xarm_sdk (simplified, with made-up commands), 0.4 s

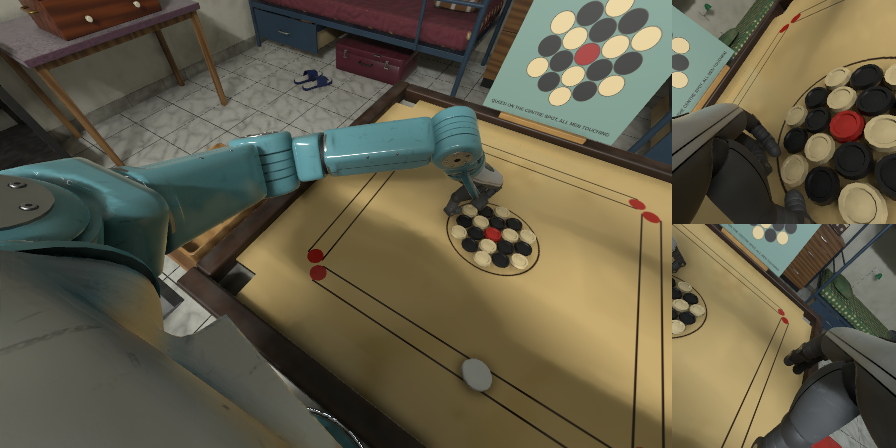R 526 -212 870, 0 0 -100, 100 0 0, 96, tips 15 -12 123, 21 106 124, 4 106 125. L 672 91 701, 0 0 -100, -92 38 0, 26, tips 17 -18 107, 16 -76 108, 6 -44 74. Camera 222 49 1143, 44 40 -81, 67 -74 0
right.set_servo_cartesian([526.5, -211.5, 870.5, -180.0, 0.0, 90.0])
right.set_gripper_position(850)
right.move_thumb(15.0, -11.9, 123.1)
right.move_index(21.2, 105.6, 124.3)
right.move_middle(4.0, 106.1, 125.3)
left.set_servo_cartesian([671.9, 91.2, 700.7, -179.9, -0.1, -112.5])
left.set_gripper_position(234)
left.move_thumb(16.5, -18.2, 106.6)
left.move_index(16.2, -75.6, 107.6)
left.move_middle(6.2, -43.6, 74.2)

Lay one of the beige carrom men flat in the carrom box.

right.set_servo_cartesian([526.4, -211.6, 870.4, -180.0, 0.0, 90.0])
left.set_servo_cartesian([669.3, 87.6, 695.3, -179.9, -0.1, -112.5])
left.move_thumb(16.4, -18.0, 106.7)
left.move_index(16.2, -75.8, 108.0)
left.move_middle(6.2, -43.9, 74.2)
